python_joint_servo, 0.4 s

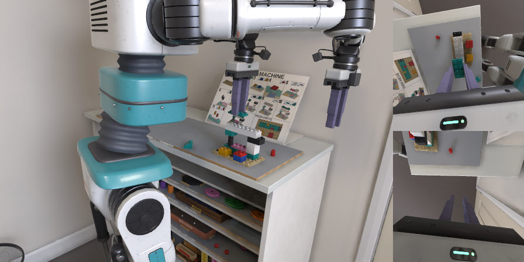R joints 95 33 -101 68 -83 84 -65, 576 -242 163, -1 0 -100, 99 17 0, 26. L joints 88 13 -90 100 -92 90 15, 386 -8 163, -1 1 -100, -96 -29 1, 31. Torso joints 408. Base. Camera -243 -771 395, 50 81 -30, 86 -51 5
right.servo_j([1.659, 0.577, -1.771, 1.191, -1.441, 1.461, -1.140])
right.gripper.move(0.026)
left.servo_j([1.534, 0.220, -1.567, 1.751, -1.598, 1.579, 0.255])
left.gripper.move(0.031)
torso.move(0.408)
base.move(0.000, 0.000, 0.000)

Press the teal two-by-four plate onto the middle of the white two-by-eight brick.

left.servo_j([1.500, 0.114, -1.598, 1.651, -1.640, 1.543, 0.219])
left.gripper.move(0.000)
